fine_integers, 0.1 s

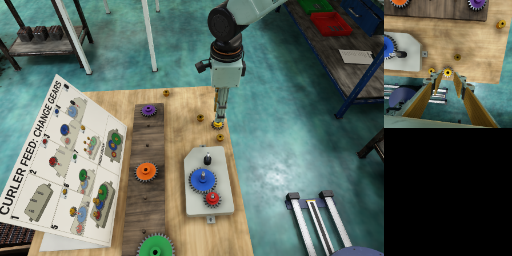R 679 -586 78, 0 1 -100, -6 -100 -1, 40. Base. Camera 808 -12 719, -3 -62 -78, -100 6 -1
67875,-58571,7773,-31300,889,42,4019,0,0,0

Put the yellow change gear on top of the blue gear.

67957,-58515,5374,-31408,895,-17,4018,3,-2,-1
